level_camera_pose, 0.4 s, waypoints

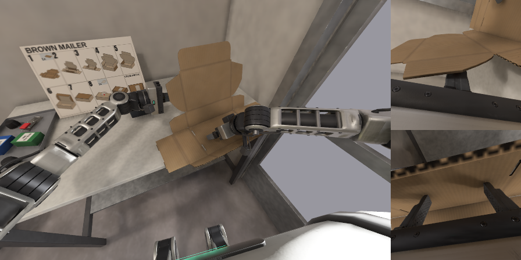R 104 408 358, -28 82 49, -87 0 -49, 100. L -62 292 449, 90 13 42, -12 99 -5, 0. Base. Head -12 48. Camera 1277, 0 74 67, 100 0 0
R526602339472582549413500451100 L485573362590513542488599495000 B500500500 E500500

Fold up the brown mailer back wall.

R526605338473584547414500450100 L488569358593512535489599496000
